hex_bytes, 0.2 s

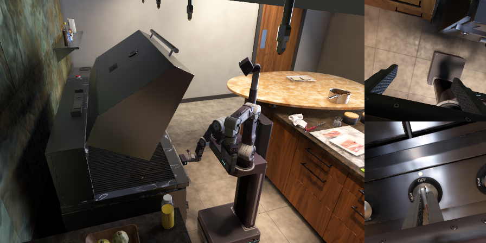R -98 1414 1858, -96 0 -29, -29 0 96, 11. L 266 895 1165, 0 100 0, -29 0 96, 110. Camera 2082, 0 47 88, 100 -1 0

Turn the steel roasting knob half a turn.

800800800800803811C62800800800800800800000
